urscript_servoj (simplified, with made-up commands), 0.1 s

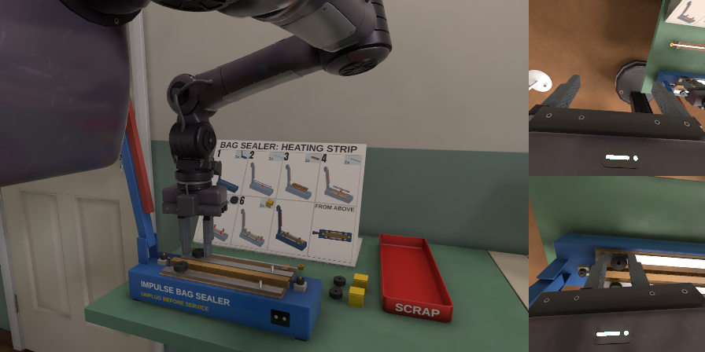R joints 87 18 -105 103 -75 -7 166, 393 -23 87, 0 0 -100, 15 -99 0, 32. L joints 139 44 -131 96 -84 33 132, 494 290 346, 0 0 -100, 0 -100 0, 110. Torso joints 770. Base. Camera -130 -349 341, 92 33 -18, 34 -94 0
right: servoj([1.5122, 0.3089, -1.8371, 1.7938, -1.3041, -0.1179, 2.8930])
right: rq_move(181)
left: servoj([2.4303, 0.7640, -2.2801, 1.6774, -1.4670, 0.5700, 2.2971])
left: rq_move(0)
set_torso([0.770])
set_base([0.000, 0.000, 0.0000])

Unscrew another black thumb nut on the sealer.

right: servoj([1.5133, 0.3221, -1.8352, 1.8128, -1.3016, -0.1261, 2.8988])
right: rq_move(190)
set_base([0.000, 0.000, -0.0001])
